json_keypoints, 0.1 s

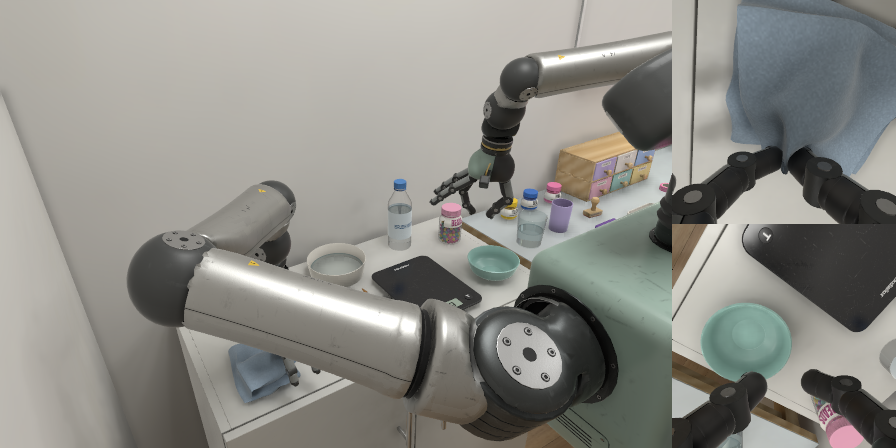R 529 -174 994, 14 0 -99, 75 66 10, 21, tips 0 -20 145, 23 102 129, 0 19 146, -23 102 129. L 506 325 857, 0 -1 -100, 99 11 0, 0, tips 0 11 145, 23 -78 145, 0 -7 147, -23 -78 145. Camera -175 542 1510, 78 -39 -49, -48 -88 -5
{"right": {"points": [512.3, -174.8, 1113.2, 513.3, -187.7, 992.2, 543.8, -160.9, 996.5], "thumb": [0.0, -20.0, 145.0], "index": [23.0, 102.5, 128.9], "middle": [0.0, 18.5, 146.1], "ring": [-23.0, 102.4, 129.0]}, "left": {"points": [505.6, 325.7, 976.7, 516.4, 326.0, 856.8, 496.0, 323.8, 856.7], "thumb": [0.0, 10.8, 145.2], "index": [23.0, -77.9, 145.0], "middle": [0.0, -7.3, 146.8], "ring": [-23.0, -77.9, 144.7]}}

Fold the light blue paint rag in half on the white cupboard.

{"right": {"points": [512.4, -174.9, 1113.1, 513.5, -187.7, 992.1, 543.8, -161.0, 996.4], "thumb": [0.0, -19.6, 144.9], "index": [23.0, 102.5, 128.8], "middle": [0.0, 17.9, 146.0], "ring": [-23.0, 102.5, 128.8]}, "left": {"points": [504.8, 327.5, 980.4, 515.3, 327.9, 860.5, 495.4, 325.7, 860.4], "thumb": [0.0, 1.0, 141.1], "index": [23.0, -78.1, 145.3], "middle": [0.0, 7.7, 140.1], "ring": [-23.0, -78.2, 144.8]}}
